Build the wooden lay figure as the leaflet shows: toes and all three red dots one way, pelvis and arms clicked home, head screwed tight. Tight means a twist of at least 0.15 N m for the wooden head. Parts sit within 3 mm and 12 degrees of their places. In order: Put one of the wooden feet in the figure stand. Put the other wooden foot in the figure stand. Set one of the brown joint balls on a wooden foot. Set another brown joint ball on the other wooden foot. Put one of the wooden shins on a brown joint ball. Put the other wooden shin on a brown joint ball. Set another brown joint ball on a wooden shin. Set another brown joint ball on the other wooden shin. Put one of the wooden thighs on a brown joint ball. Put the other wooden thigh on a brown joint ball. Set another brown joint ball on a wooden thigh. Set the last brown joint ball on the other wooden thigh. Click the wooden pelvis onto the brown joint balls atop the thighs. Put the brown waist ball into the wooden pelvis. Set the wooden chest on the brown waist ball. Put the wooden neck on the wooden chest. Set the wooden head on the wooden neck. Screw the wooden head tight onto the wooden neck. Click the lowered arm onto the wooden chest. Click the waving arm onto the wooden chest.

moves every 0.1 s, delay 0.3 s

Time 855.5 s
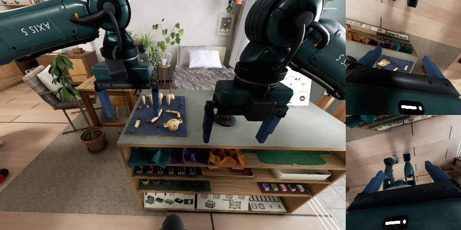C536 R534556303500600499600500500110e601534298 L474552322499600499400499500110e406515297 E500536

hold
R500498500 L500498500
R500491500e500491500 L500491500e500491500
R500483500e500482500 L500483500e500482500
R500476500e500477500 L500476500e500477500
R500473500e499476500 L500473500e501476500
R500474500e499476500 L500474500e501477500
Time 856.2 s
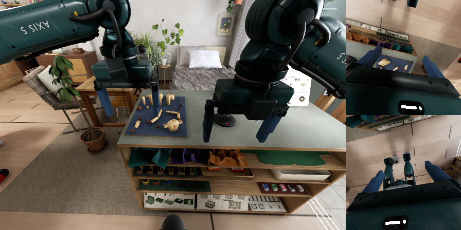C536 R534556303500600499600500500110e601535298 L474552322499600499400499500110e406516297 E500536

R500478500e500478500 L500478500e500478500
R500479500e500479500 L500479500e500479500
R500480500e500480500 L500480500e500479500
R500484500e501482500 L500484500e499481500
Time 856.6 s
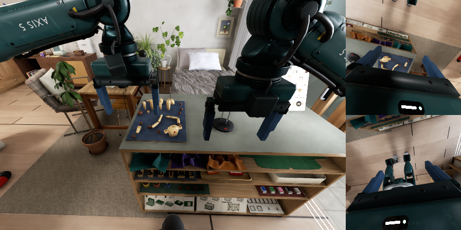C536 R534554303500600499600500500110e600534299 L474551322499600499400499500110e406516297 E500536

R500491500e502487499 L500491500e499486500
Le499495500
hold
hold
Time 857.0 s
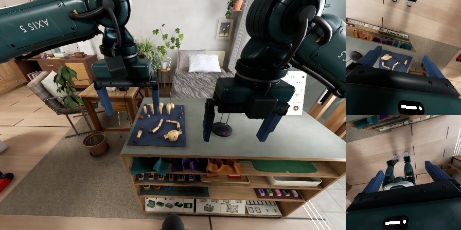C536 R534555303500600499600500500110e601534299 L474552322499600500400499500110e406516297 E500536

hold
hold
B502500497
B506499489
B513498477
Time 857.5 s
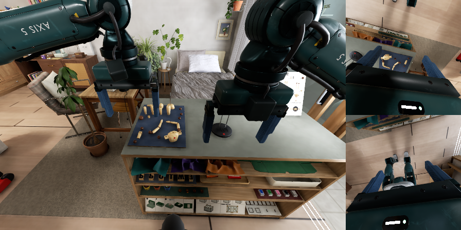C536 R534556303500600499600500500110e601534298 L474552322499600499400499500110e406515297 E500536

L501500501 B520496465
B526495455
B530493446
B535492437
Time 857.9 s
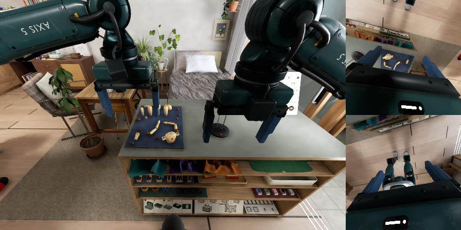C536 R534556303500600499600500500110e601534299 L474552322500600500400500500110e406515298 E500536

B538491430
B541491425
B543490422
B545489420
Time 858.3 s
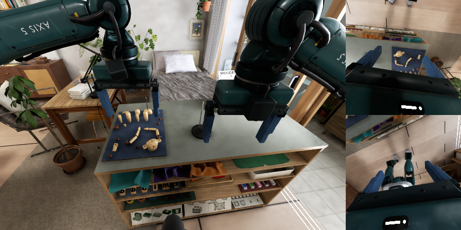C536 R534556303500600499600500500110e601534299 L474552322499600500400499500110e406515297 E500536

B545489420
B543490422
B541490425
B538491430
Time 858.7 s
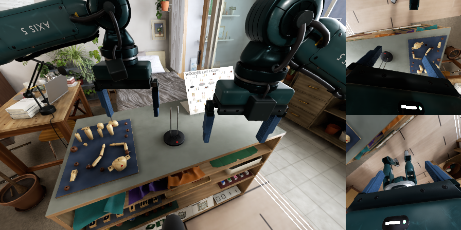C536 R534556303500600499600500500110e601534298 L474552322499600499400499500110e406515297 E500536

B534492437
B530494445
B525495455
B520496465
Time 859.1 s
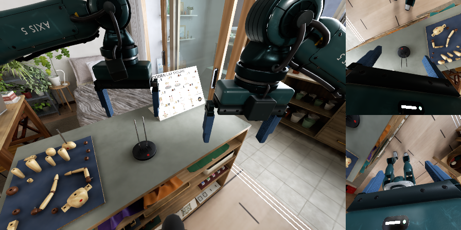C536 R534556303500600499600500500110e601534298 L474552322499600499400499500110e406515297 E500536

B514498476
B507499487
hold
hold
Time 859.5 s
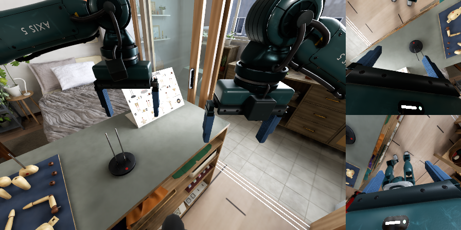C536 R534556303500600499600500500110e601534298 L474552322499600499400499500110e406515297 E500536

hold
hold
hold
E510501
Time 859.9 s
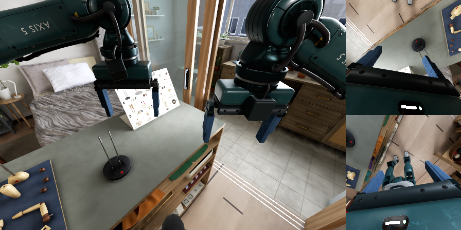C536 R534556303500600499600500500110e601534299 L474552322499600499400499500110e406515297 E500536

E536503
E569505
E595507
E603507
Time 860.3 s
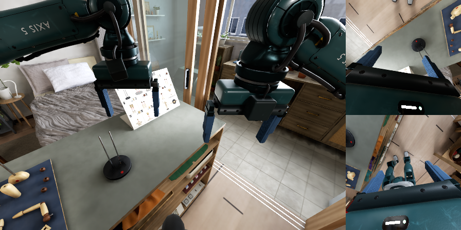C536 R534556303500600499600500500110e601534298 L475552322499600499400499501110e407515298 E500536

E590507
E558504
hold
hold
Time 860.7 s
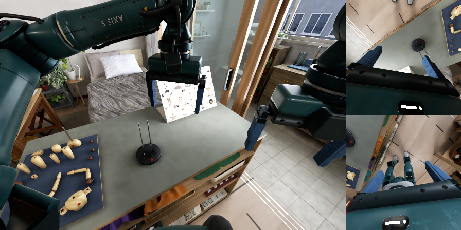C538 R556555288499600499594500467110e618533261 L507552326499600500406499534110e434514325 E520538

hold
hold
hold
hold
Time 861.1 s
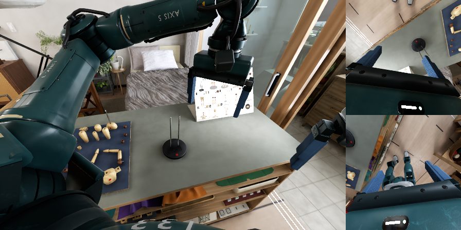C538 R567555276499600500586500449110e622533237 L526551323499600500414499552110e454514336 E531538

L496504507500493498460
L491509516499484496460
L485516526498476495460
L482521532497470494460
L479524534497467493460
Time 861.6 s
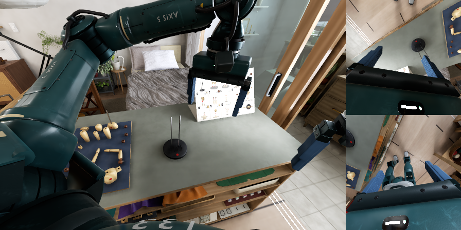C538 R567555276499600500586500449110e622533237 L525552325501600500411501546102e453515337 E531538

L476526533497466493460
L473527531497466494463e459515493
L470529530497466494500
L468529528497466495500
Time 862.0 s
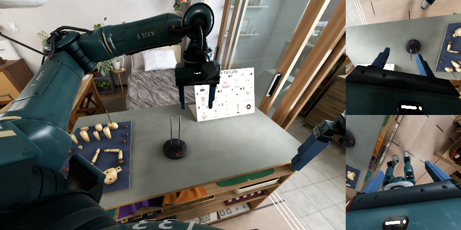C538 R567555276499600500586500449110e622533237 L517561338511599498401511503066e440522337 E531538

L466531526497466495500
L464532524497466495500
L462533521497466495500
L460533518497466496500
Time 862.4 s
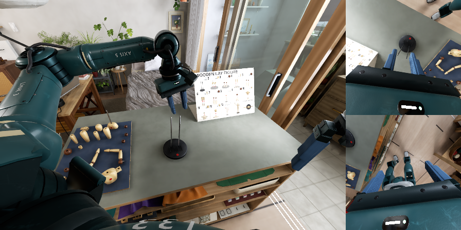C538 R567555276499600500586500449110e622533237 L504574350519598501413517454034e423529334 E531538

L458533515497466496500
L455534512497467496500
L454533508497468496500
L453532505497468496500
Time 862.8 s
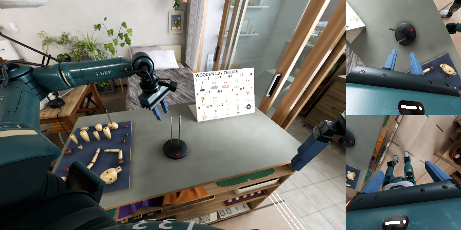C538 R567555276499600500586500449110e622533237 L488588359523597508448519417034e408536326 E531538

L453531502498468496500
L452531498498469497500
L451529495498470497500
L450527491499471497500e480501463
